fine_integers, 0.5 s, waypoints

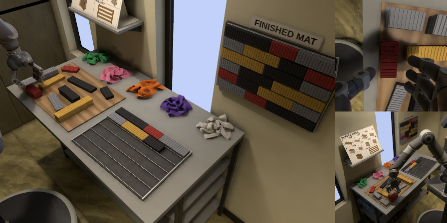R 348 423 101, 9 2 -100, 96 27 9, 60, tips 0 -43 176, 30 40 178, 0 40 178, -30 40 178. Base. Camera 292 -976 955, 42 62 -66, 83 -55 1
34830,42291,10123,18556,24599,1073,6029,0,-4327,17587,3034,4049,17810,0,4031,17789,-3034,4019,17838,0,0,0

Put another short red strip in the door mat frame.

34411,42952,10004,18580,24641,1080,6006,0,-4282,17581,3034,4074,17810,0,4054,17789,-3034,4128,17835,6,1,-1
